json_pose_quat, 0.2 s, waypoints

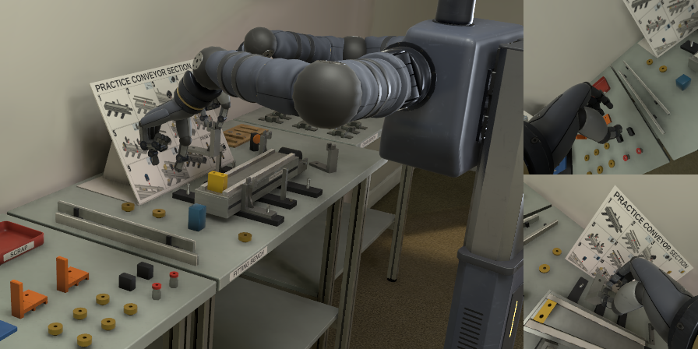R 562 91 195, -1 0 -100, 99 15 -1, 9, tips 16 29 125, 17 61 126, 7 45 63, -10 43 56, -22 42 51. L 389 431 220, 0 0 -100, -99 -11 0, 22, tips 15 -21 124, 15 -72 125, 6 -44 74, -10 -40 66, -22 -39 60. Base. Camera -524 1428 684, 54 -77 -33, -80 -59 7
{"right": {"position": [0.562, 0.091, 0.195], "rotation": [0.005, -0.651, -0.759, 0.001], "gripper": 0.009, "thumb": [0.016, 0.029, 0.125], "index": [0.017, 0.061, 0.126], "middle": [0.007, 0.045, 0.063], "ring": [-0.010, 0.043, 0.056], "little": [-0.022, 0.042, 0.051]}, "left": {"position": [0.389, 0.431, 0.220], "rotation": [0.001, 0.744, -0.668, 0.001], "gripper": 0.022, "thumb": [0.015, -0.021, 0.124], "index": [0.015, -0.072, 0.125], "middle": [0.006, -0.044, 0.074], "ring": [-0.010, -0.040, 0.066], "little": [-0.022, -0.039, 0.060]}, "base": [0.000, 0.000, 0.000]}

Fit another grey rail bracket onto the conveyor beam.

{"right": {"position": [0.559, 0.113, 0.160], "rotation": [0.005, -0.651, -0.759, -0.002], "gripper": 0.000, "thumb": [0.017, 0.044, 0.120], "index": [0.018, 0.045, 0.121], "ring": [-0.011, 0.043, 0.056], "little": [-0.021, 0.042, 0.051]}, "left": {"position": [0.389, 0.430, 0.221], "rotation": [0.001, 0.744, -0.668, 0.002], "thumb": [0.016, -0.021, 0.124], "index": [0.015, -0.073, 0.125], "middle": [0.006, -0.043, 0.073], "little": [-0.021, -0.039, 0.059]}}
